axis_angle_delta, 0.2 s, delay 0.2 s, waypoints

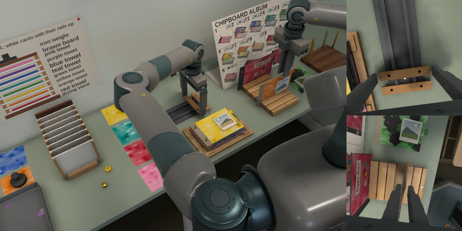R 612 -301 140, -1 1 -100, -98 -19 0, 16. L 699 49 28, 0 0 -100, 98 20 0, 128. Camera -182 380 966, 66 -18 -73, -33 -94 -7

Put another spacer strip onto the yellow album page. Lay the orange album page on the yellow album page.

right position: 0.1 0.0 -1.7; rotation: -0.82 -0.58 0.06 0.3; gripper: 0.0
left position: 0.0 0.1 -0.4; rotation: -0.41 -0.27 -0.87 0.6; gripper: 11.2
